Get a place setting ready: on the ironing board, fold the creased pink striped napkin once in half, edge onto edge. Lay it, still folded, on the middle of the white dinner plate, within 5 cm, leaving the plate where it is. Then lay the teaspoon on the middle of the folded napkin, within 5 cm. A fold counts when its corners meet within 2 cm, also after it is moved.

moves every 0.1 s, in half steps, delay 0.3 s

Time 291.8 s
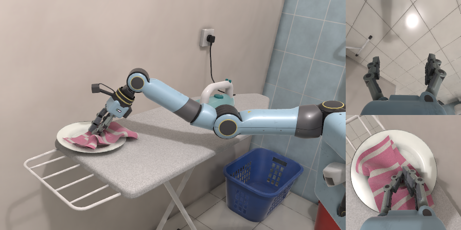C522 R451631503446584492471490595000e557608508 L542708379500600500508500400104e618674384

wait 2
R500486497
R500470497500500500510
R505454503500500500509
R513452515500500500515
R519454525504498499500
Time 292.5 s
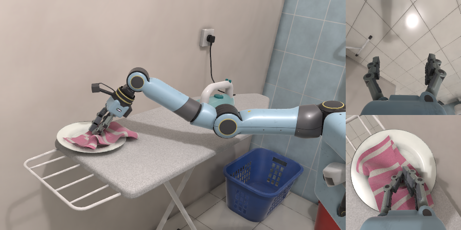C522 R450628503446584492471490595001e556606508 L542708379500600500508500400104e618674384

R522464531509496498511
R522474531519494494500
R520486533529490491504
R518492530535486488500
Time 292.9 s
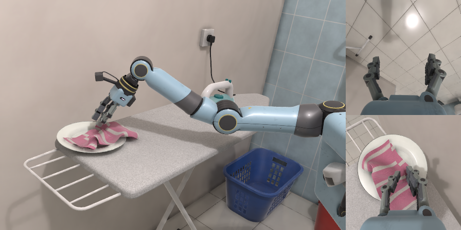C522 R454620507447585494469487594020e556604510 L542708379500600500508500400104e618674384

R518494530535486488504
R519494531535488488500
R520496533535488488504
R518496532535486488500
